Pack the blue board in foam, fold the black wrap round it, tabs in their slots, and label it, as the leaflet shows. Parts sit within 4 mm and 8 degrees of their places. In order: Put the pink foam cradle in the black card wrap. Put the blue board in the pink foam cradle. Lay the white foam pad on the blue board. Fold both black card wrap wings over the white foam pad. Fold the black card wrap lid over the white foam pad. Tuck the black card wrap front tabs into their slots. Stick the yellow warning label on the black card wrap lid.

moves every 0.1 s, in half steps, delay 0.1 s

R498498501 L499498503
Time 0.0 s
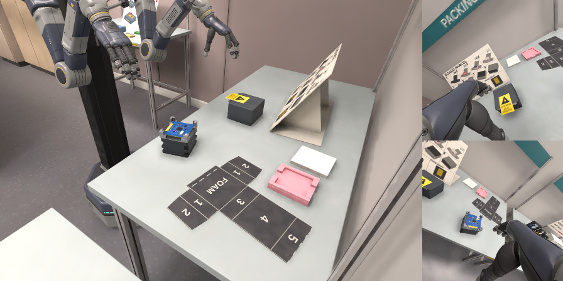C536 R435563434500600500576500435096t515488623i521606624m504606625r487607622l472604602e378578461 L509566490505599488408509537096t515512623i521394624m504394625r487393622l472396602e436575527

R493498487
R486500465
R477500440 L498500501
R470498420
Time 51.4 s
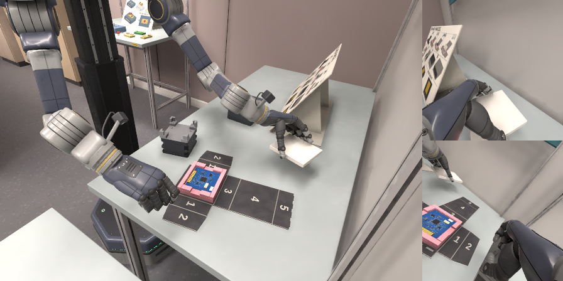C536 R474605339525597502590478464014t518526607i518567608m506544574r490540566l478539559e394595399 L565604396544574449416514448096t516515622i521403626m504396625r487399621l472395602e502586482

R491502486510534499500 L414490477498538501500e478522529
R492502488510534499500 L415494477498536501500r501503500l500499500
R492502488508534499500 L415498477500536500500
R489502487508534499500 L413500476500538500500
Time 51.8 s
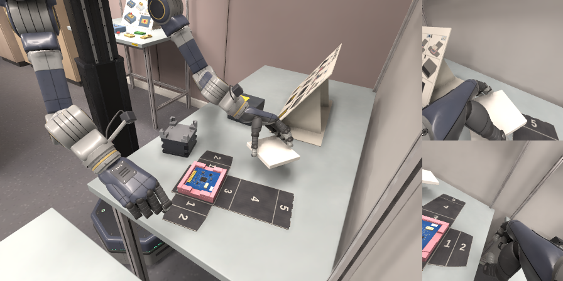C536 R472605335526596502576481437014t518526607i518567608m506544574r490540566l478539559e394597402 L543602389526574437404514476096t516514622i521403626m504395625r488398621l472396602e495593490

R490502489508526499500 L415502475500538500500t498493502l500501501
R494502494506518500500 L415506475500538500500r500504501e486510520
L415510475498538501500e490508519
R498500501500504500500 L417510476498538501500l499498499
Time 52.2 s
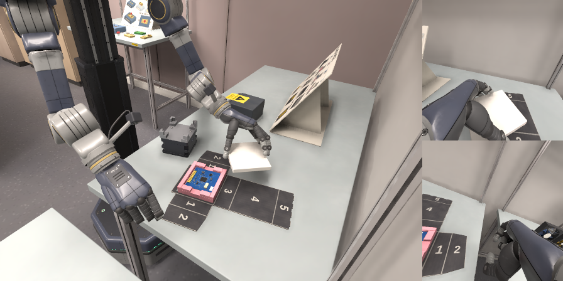C536 R471606333527596503565484426014t518526607i518567608m506544574r490540566l478539559e395597403 L523604383507573433401514505096t515514622i521403626m504395625r487399621l472397603e491596494

L415514475500538500500
L417518474500538500500t499494501m501505500r501503501
L420520477500536500500e498502507
R501498502 L429518480500532500500l500501500e504498505
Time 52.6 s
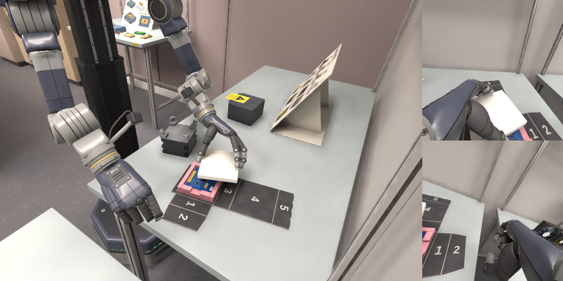C536 R471606333527596502565484426014t518526607i518567608m506544574r490540566l478539559e395597404 L504608378488574433406514532096t515514622i521403626m504396625r488398622l472395602e489597496

L449514486498524501500t499495502r500502500e504498501
L468508492498514501500m500505501l500499500
L486504496500506500500l500497498
L496500499m500504501r501503501
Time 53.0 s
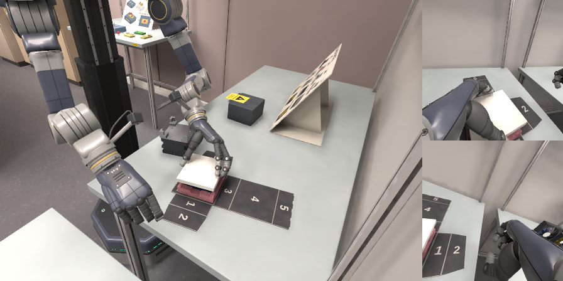C536 R471606333527596502565484426014t518526607i518567608m506544574r490540566l478539559e395597403 L496610375480573435411514544096t515515622i521403626m504396625r487398621l472395601e489597496

hold
hold
Lr500502500
hold
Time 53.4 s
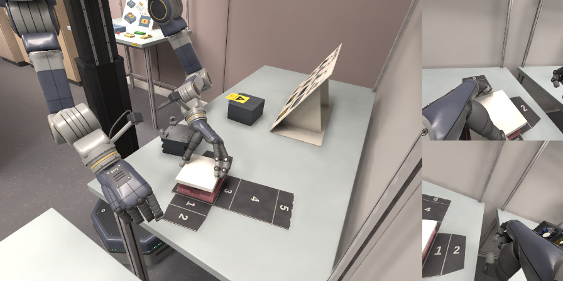C536 R471606333527596502565484426014t518526607i518567608m506544574r490540566l478539559e395597403 L496610375480573435411514544096t515515622i521403626m504396625r488398622l472393600e489597496

R499500503
L501500502t500494502r500503501
hold
hold
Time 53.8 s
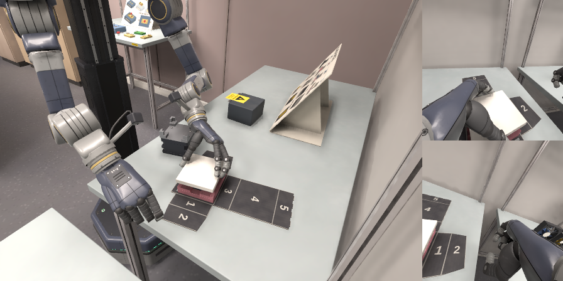C536 R471606333527596502565484426014t518526607i518567608m506544574r490540566l478539559e395597404 L496610375480573435411514544096t515515622i521403626m504396625r487398622l472393600e489597496

Lr501502500
L499500503
L500508506497500497500
L501518508496502495500r500503501
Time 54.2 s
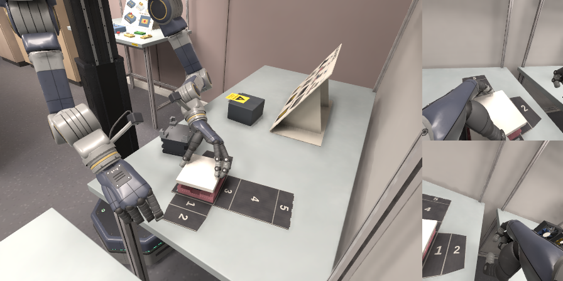C536 R471606333527596502565484426014t518526607i518567608m506544574r490540566l478539559e395597404 L497611376481573435411515543096t516515622i521403626m504396625r488398621l472393600e488598497

L498522507496502495500
L498518505
L497514503r500502500
L501510502
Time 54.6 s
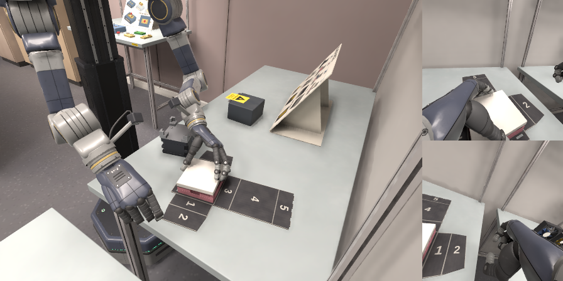C536 R471606334527596502565484426014t518526607i518567608m506544574r490540566l478539559e395597404 L497615376482572434412518544096t516515622i521403626m504396626r488398622l472393600e484599500

L500506500
Lt498495501m500503500
Lt499498500m500501500r500501500
Lt499501500i500499500m500499500r500499500l500499499
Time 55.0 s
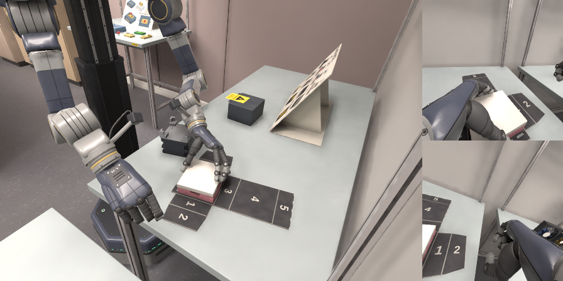C536 R471606334527596502565484426014t518526607i518567608m506544574r490540566l478539559e395597404 L497616376481572434412517544096t517514622i521403626m504395625r487398621l472393600e484599500

Lt499503499i500497500m500498500r500497500l500498498
Lt499504498i500496500m500496499r500496500l500496497
Lt499505497i500496499m500495497r500495500l500495497
L499498503t499507495i500484492m500489493r500490495l499490492
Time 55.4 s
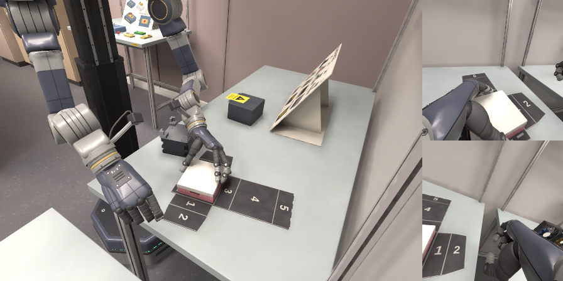C536 R471606333527596502565484426014t518526607i518567608m506544574r490540566l478539559e395597404 L497616376482573434412518544096t516519620i521399626m504391624r487394621l472389597e484599500

Lt497510493i500481489m500487491r500488493l499490491
Lt499506495m500490494l500494495
Li500493494r500492495l501500500
L499496504i500497497
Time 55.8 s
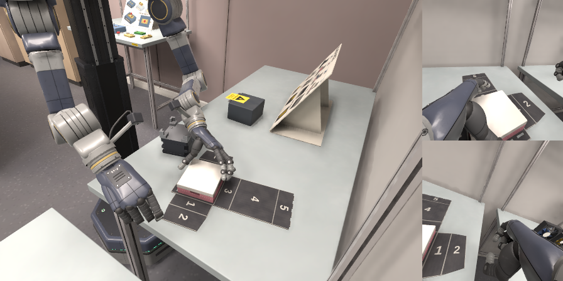C536 R471606333527596502565484426014t518526607i518567608m506544574r490540566l478539559e395597404 L497616376482572434412518544096t514527614i521381616m504379616r487381614l471381590e484599500

L501482510t501500500l500501501
L502468518
L504456524i500499500e508496512
L506450528e512494511
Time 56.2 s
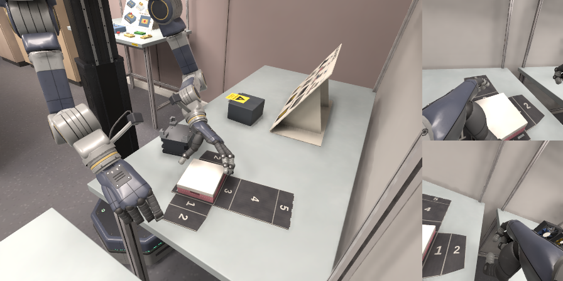C536 R471606333527596503565484426014t518526607i518567608m506544574r490540566l478539559e395597404 L497612379482572434412518544096t515527614i521380614m504379616r487378612l472383592e484599501

L507446527e513494508
L505444526e518494502
L504442522e525490498
L504444518
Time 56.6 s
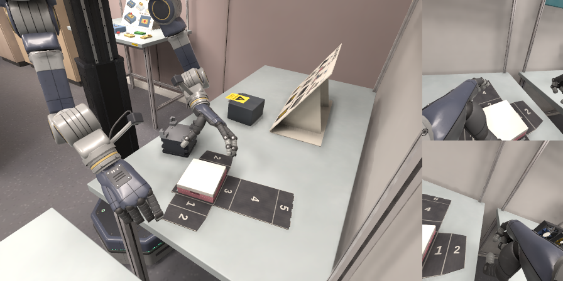C536 R471606334527596503565484426014t518526607i518567608m506544574r490540566l478539559e395597404 L499600384482572434412518544096t515527614i521379615m504379616r487378612l472383592e486599503

L502456512
L501474508
L499488504
hold
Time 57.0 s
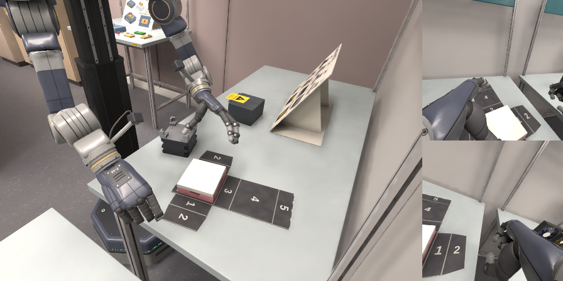C536 R471606333527596502565484426014t518526607i518567608m506544574r490540566l478539559e395597404 L499592386482573434412518544096t515527614i521379615m504379616r487378612l472383592e490597502

hold
hold
B501497499
B505487495
B511473489
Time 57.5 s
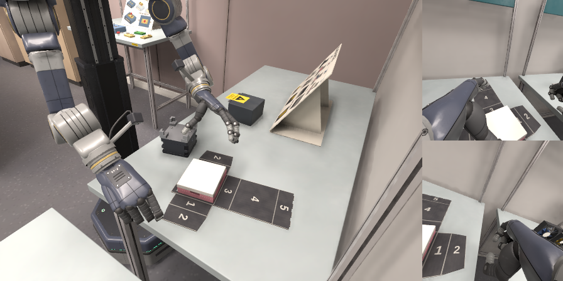C536 R471606333527596502565484426014t518526607i518567608m506544574r490540566l478539559e393597402 L499591386481572433412518544096t515527614i521379615m504379616r487378612l472383592e489597499

B515460484
B518452480
B520447479
B520447479
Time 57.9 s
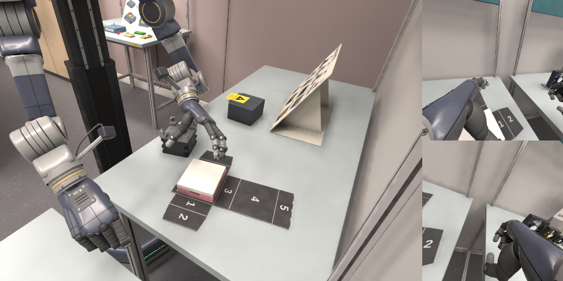C536 R454606311527596501561484422014t518526607i518567608m506544574r490540566l478539559e379597383 L485592363478573435414518549096t515527614i521379615m504379616r487378612l472383592e481597475

B519451480
B516459483
B511471488
B506484493
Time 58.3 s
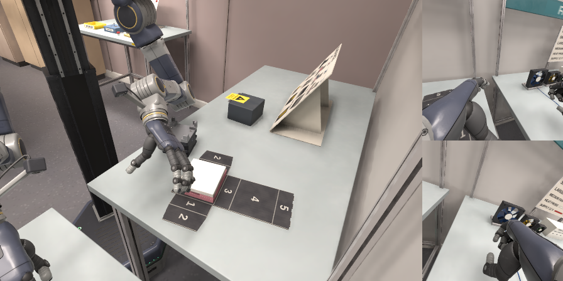C536 R434607290527596500556484419014t518526607i518567608m506544574r490540566l478539559e365597368 L467592339475573436417518553096t515527614i521379615m504379616r487378612l472383592e471597455

hold
hold
hold
hold
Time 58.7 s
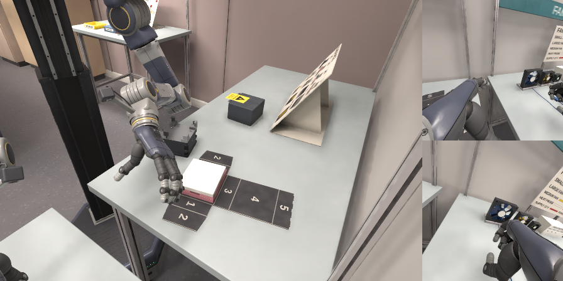C536 R432606288527596499556484419014t518526607i518567608m506544574r490540566l478539559e364597367 L466591337474572436418518554096t515527614i521379615m504379616r487378612l472383592e470597453

R496502495500500500500
hold
R499498503
hold
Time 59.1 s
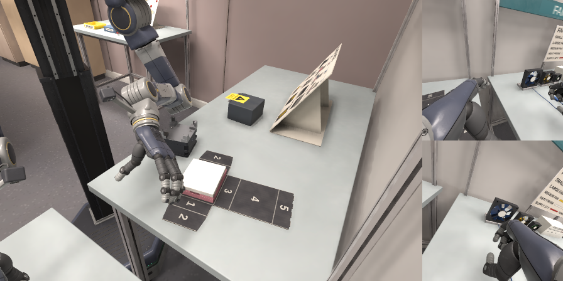C536 R432606288527596499556484419014t518526607i518567608m506544574r490540566l478539559e364597366 L466592337474573436418518554096t515527614i521379615m504379616r487378612l472383592e471597453

hold
hold
Li500501500m500501500
Lt500497503i498504504m500517503r500508503l500501500
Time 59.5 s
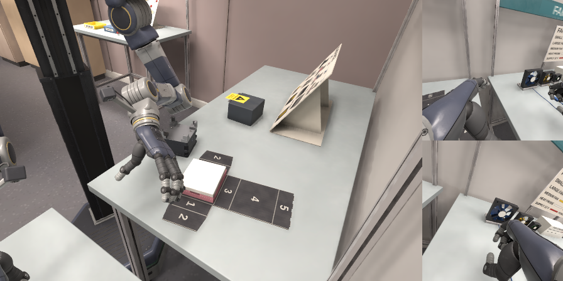C536 R432606288527596499556484419014t518526607i518567608m506544574r490540566l478539559e364597366 L466592337474572436418518554096t515527614i521379615m504379616r487378612l472383592e470597453

Lt501493506i496509507m500554494r500541504l501520512
Lt500488508i495513508m501568473r501574480l504556509
Lt501488506i497512506m502553460r502567455l507573481
Lt499492503i498507503r500535457l505552456
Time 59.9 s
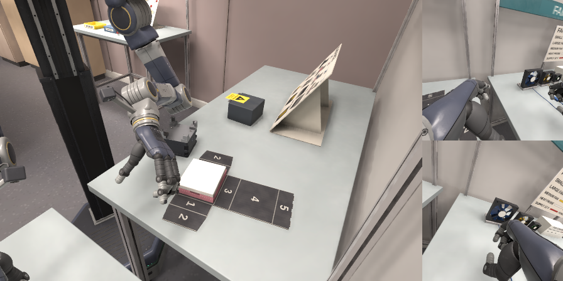C536 R432606288527596499556484419014t518526607i518567608m506544574r490540566l478539559e364597366 L466592337474572436418518554087t515518621i516390622m505443600r490441605l475426606e470597453

Lt500496501r501508474l502519462
Lm501502493l500502481
Lr501500495
R507496513502504499500 L505498513501504497500t500487502i500507502l501500497
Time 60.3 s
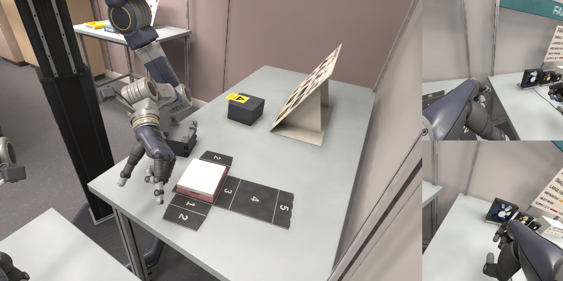C536 R432606288527596499556484419014t518526607i518567608m506544574r490540566l478539559e364597366 L466592337474572436418518554071t515512623i515395624m506456576r490460568l478461562e470597453

R521490529504510499500 L514498533504512492500t500483500i500512502m500500499
R537484551506518500500 L526498556506522487500t500484496i500512501e507496557
R551480571508526499500 L534496573507528483500t500488489i500506499e520486574
R561480582510530499500 L537494580506532481500t500489484i500502497e536472583
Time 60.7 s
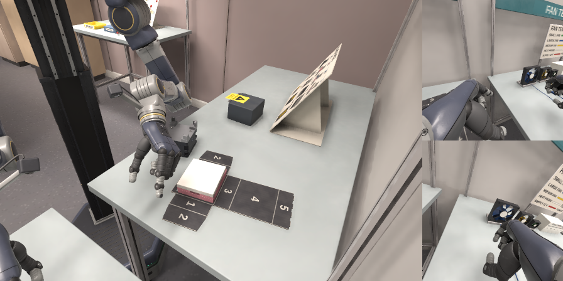C536 R436605294527596500549486414014t518526607i518567608m506544574r490540566l478539559e366598368 L469592343473576441424521561048t516496623i515408627m506456575r490460566l479461560e471597460

R565484587510532499500 L537496582509532482500t501490487i500506489e548456587
R564490586512532498500 L537498580510532481500t501487493i501511482e555438589
R562496586512532498500 L534498579510532481500t501490498i501510485e553426591
R562506586513534500500 L535498581510532481500t501490499i501509492
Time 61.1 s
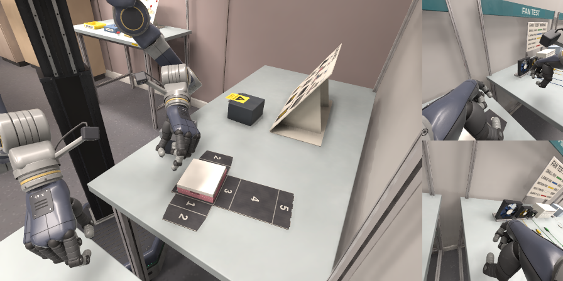C536 R452601314529596501525493403014t518526607i518567608m506544574r490540566l478539559e374597373 L478591363472584453446527580025t517479607i516421612m506456575r490460566l479461560e482584484

R562516586512534498500 L535498581509532482500i501510498
R558532581512534498500 L534502577508532480500t500498500
R554546576512532498500 L532508573510532480500t499505500i500501499m500500499r500500499l500500499
R549554568512530498500 L529516570510532481500t499504500i500503500r499500500l500499500
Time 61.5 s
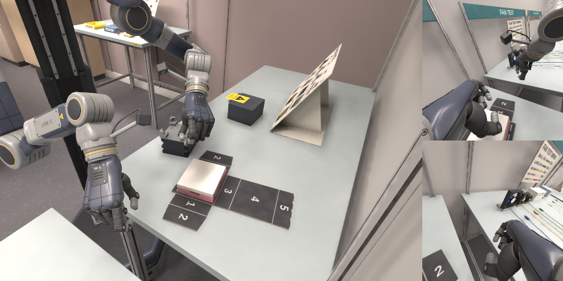C536 R466606333530595501499502400014t518526607i518567608m506544574r490540566l478539559e384595377 L487592381475590465471527592014t517472606i517431608m506456575r490460566l479461560e486567501

R542556559512528498500 L526524567509534482500t500499500i500504500l500500501
R533544546508522497500 L525534565509534482500l500500501
R519528529506514498500 L524544562508532480500t501500500i500501500
R507512514504508499500 L522554556508532480500t500498499i500503499m500500499r500500498l500500498
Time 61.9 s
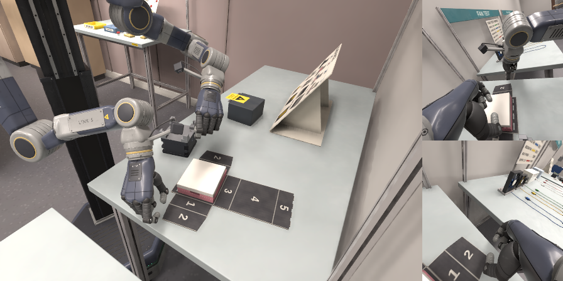C536 R475617344532595502481508402014t518526607i518567608m506544574r490540566l478539559e390592380 L494599397481595477497523597013t517473607i517434607m506456574r490460566l478461560e481564508

R500504506 L521560554508532480500t500498500i500500501m500500501r501500500l501500500
R498500501 L520560552510532480500t500499500i500502500m500500501r501500500l501500500e496498506
L520558550510530481500t500499500i500499500r500500501e501496504
L516548541507524485500e501498502
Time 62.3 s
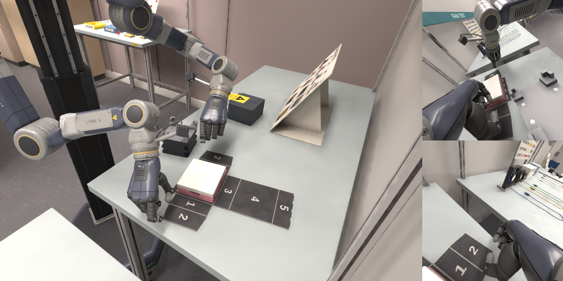C536 R476619346532595502478509403014t518526607i518567608m506544574r490540566l478539559e390592380 L499612409491599486523515596011t517472606i518435608m506456574r490460566l479461560e479565509

L510532528505518490500i500499500
L503516516502510495500
L500506506
hold
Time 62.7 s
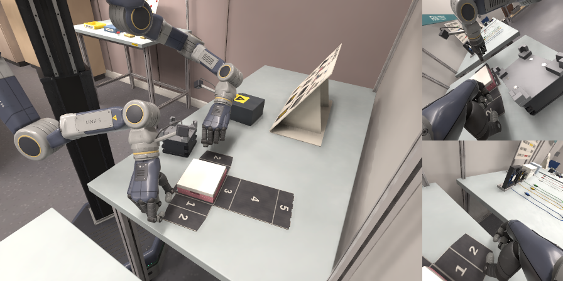C536 R476618346532595502478510403014t518526607i518567608m506544574r490540566l478539559e390592380 L502619414496599490535511593011t517471606i518434608m506456574r490460566l479461560e479565509

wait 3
L496498499
R497498499 L495498498
hold
hold
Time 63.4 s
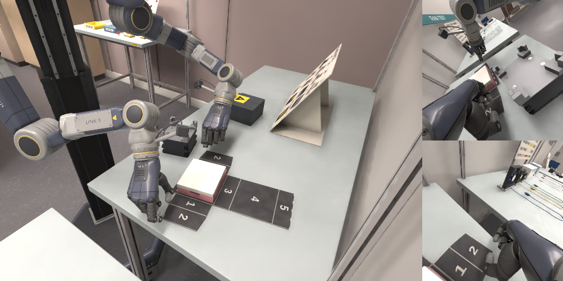C536 R476618345532595502479510403014t518526607i518567608m506544574r490540566l478539559e390592380 L501619414496599490535511593011t517471606i518434608m506456574r490460566l479461560e479565509

hold
R496514501 L498512501
R497530503 L497528499
R499536503 L497534499
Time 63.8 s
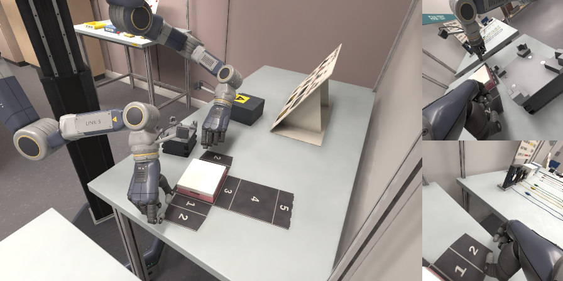C536 R476622346532595502479510403014t518526607i518567608m506544574r490540566l478539559e390593381 L501622414496599490535511593011t517471606i518434608m506456574r490460566l479461560e478567509

R499534503 L497532499
R497528503 L496528501
R497520503 L496520501
R498510501 L498510501
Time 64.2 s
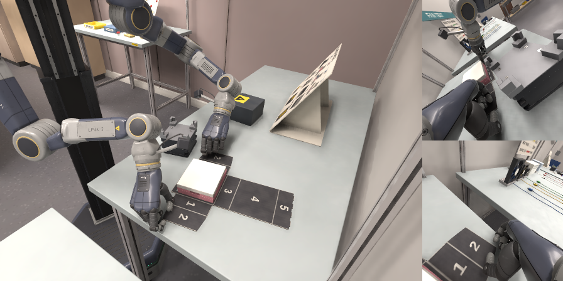C536 R476628346532595502478509403014t518526607i518567607m506544574r490540566l478539559e388594381 L501628414496599490535511593010t517471605i518434608m506456574r490460566l479461560e477569507

hold
Lt501501501
Rt499500500i499501501 Lt501502502
Rt499500499 L497504499
R498506507 L496502495
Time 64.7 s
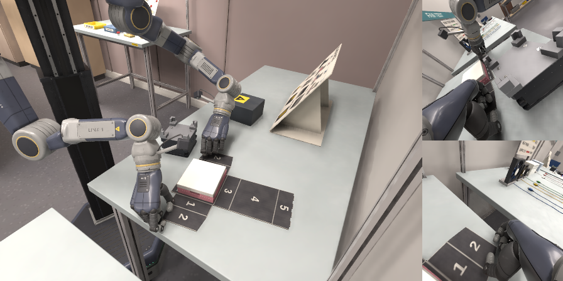C536 R476628346533595502479509403014t517526606i517567607m506544574r490540566l478539559e388594381 L501628414496599490535511593011t517471605i518434607m506456574r490460566l479461560e477570507

R500504513 L495502491
R502502516 L493502487
R501502515t500500501 L491500486
R501502515 L491500486t500501502
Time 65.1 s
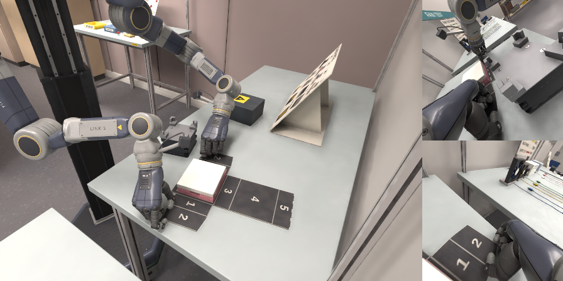C536 R477628348532595501478509403015t517526606i517569608m506544574r490540566l478539559e389594382 L501628412496599490534510593012t518473606i518434608m506456574r490460566l479461560e478570506

R501502515 L491500486e509496495
R502502512i500496501 L492500488e507496495
Ri500494500
R501498508i501492499 L492496490t500497499
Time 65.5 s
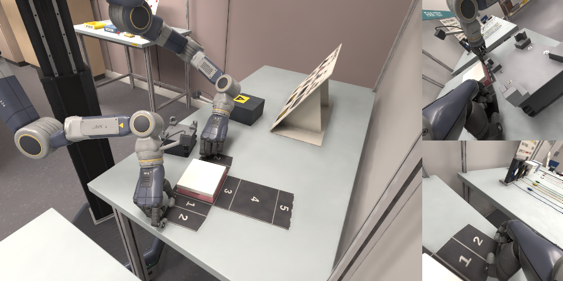C536 R477627349532595501478509403017t517526607i516573609m506544574r490540566l478539559e389593382 L501627411496599491534510593015t518475608i518434608m506456574r490460566l479461560e479568506

R501492508i501491499 L492490490t500496498
R501488510i501490498 L492486490t499495498
R502484512i501489497 L491482493t499493497
R503482514i502488496 L491480493t499492496
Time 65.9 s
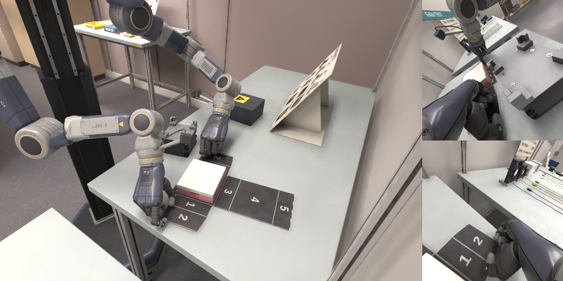C536 R477625349532595502478509403018t517526607i516574611m506544574r490540566l478539559e390593382 L500625410496599491534510593017t517477609i518434608m506456574r490460566l479461560e479568506

R503482514500498500500i502487496 L490482491500500500500t500491495
R503486516496498501500i502485495 L489484487504502499500t500490495
R504488518492498501500i502485494 L490486484506502498500t500490495
R505492520488498502500i503484494 L490488484509500497500t500489495
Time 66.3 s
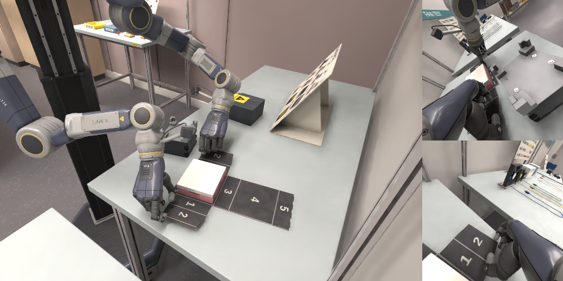C536 R477622350531595498478505403017t517526607i516574610m506544574r490540566l478539559e391592382 L500622410497600494535507593016t517477608i518434608m506456574r490460566l479461560e482566506

R505496520486498503500i503483493 L488492485515500495500t500488494
R504500518484498503500i503483493 L488494485517502494500t500489496
R504504518482498504500 L490496484515500495500
R504508518485498505500 L490498484513500495500
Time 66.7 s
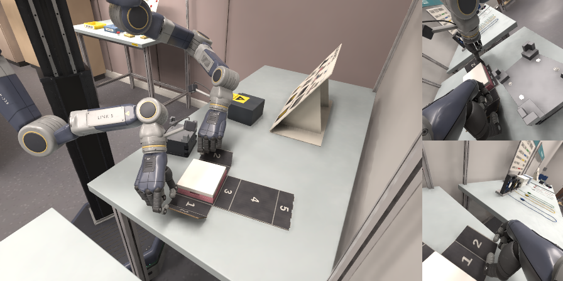C536 R478619351529594485478491403012t517526607i518564604m506544574r490540566l478539559e392591383 L500620409502600506534494594013t516473605i518434608m506456574r490460566l479461560e489561502

R501510515489498506500i501491497 L492500488511502496500t501491498
R494508502497500503500i500495500 L496496499504502499500t502492499
R489504487504500501500i500498502 L500490513494500502500
R485500476512500498500i499500504 L506486528485500505500t502494500
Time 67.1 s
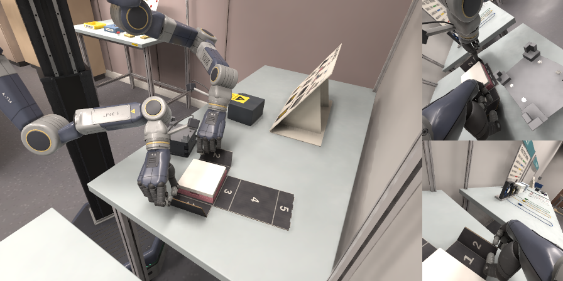C536 R478619351528594481479487403008t517526607i520556599m506544574r490540566l478539559e393591384 L500620409504599510535490593008t517468604i518434608m506456574r490460566l479461560e491559501

R484492472518500496500i499504504 L509482537479500507500t500502502e450510545
R485482476521500495500i498507504 L506478528481500507500t499506502e464506530
R488478479523500494500i498507503 L501476510487500505500t499506502
R494480483520500495500i499506503 L499484498
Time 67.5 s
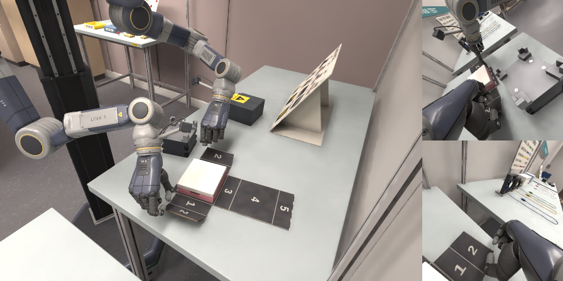C536 R475616346531595497479504402011t517526607i518562606m506544575r490540566l478539559e391592381 L501615414499600495535505594009t517470606i518434608m506456574r490460566l479461560e482561509

R497486491514500497500i499506502
R497490499 Lt500501500
hold
hold
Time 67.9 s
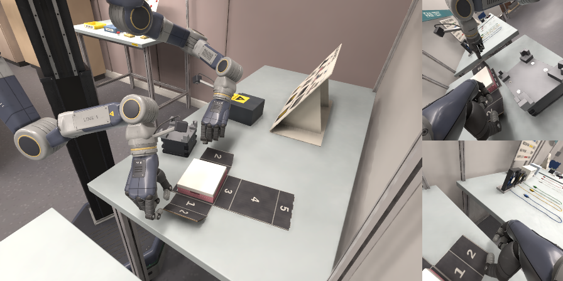C536 R475615345532595503479510403014t517526607i517568608m506544575r490540566l478539559e391592380 L501614414498600495535505594011t517471606i518434608m506456574r490460566l479461560e482561509

hold
R496498501504494488500 L504492486498500501500
R492498503507486476500 L512486468496502501500
R490496501508484470500 L519482453494502502500
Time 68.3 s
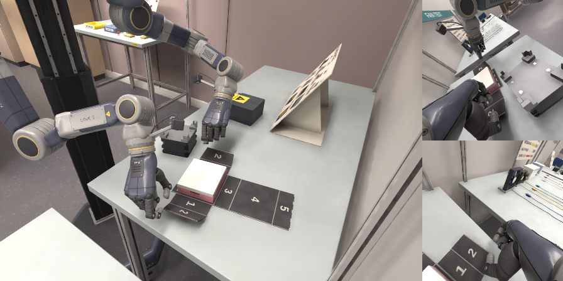C536 R475614345540592507485514402014t517526607i517568608m506544575r490540566l478539559e387594381 L503613411498600494535507593011t517472606i518434608m506456574r490460566l479461560e484561507

R492494503508482470500 L520480442494502502500t499504500i499496500
R492494503506486475500 L515488435494500502500t499507501i499493500e544500451
R494496502504490482500 L510500431t499506500e541500447
R496498501502494489500 L503506435e535502448
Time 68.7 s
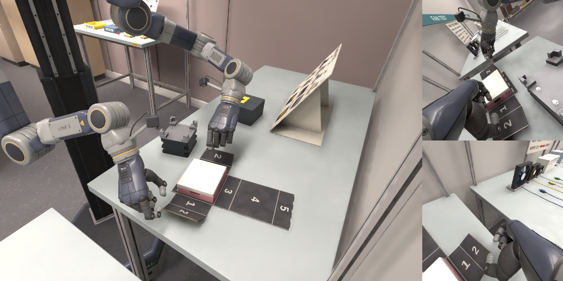C536 R475613346555582516499520402014t517526607i517568608m506544575r490540566l478539559e377599383 L507611397496599491536510593020t516477607i517428608m506456574r490460566l479461560e493561496

L500506445
L499506462
L498504477
L497500491
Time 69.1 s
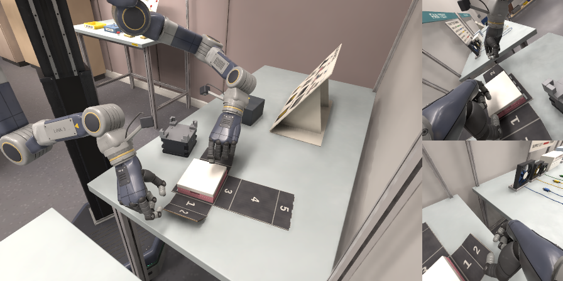C536 R475613346556581517500521402014t517526607i517568608m506544575r490540566l478539559e376599383 L507613388496599491536510593021t516478606i517427608m506456574r490460566l479461560e497562489

hold
hold
Rt501499501i500501502
Rt501494508i498508510
Rt501482516i498522517
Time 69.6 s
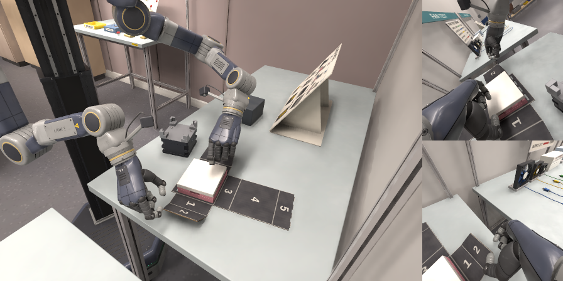C536 R475613346556581517500521402018t518524609i517571612m506544575r490540566l478539559e376599383 L507613387496599490536511593021t516478606i517427608m506456574r490460566l479461560e498562488

Rt498471515i498530513
Rt497472508i500524505
Rt499480501
Rt499491499i501505499
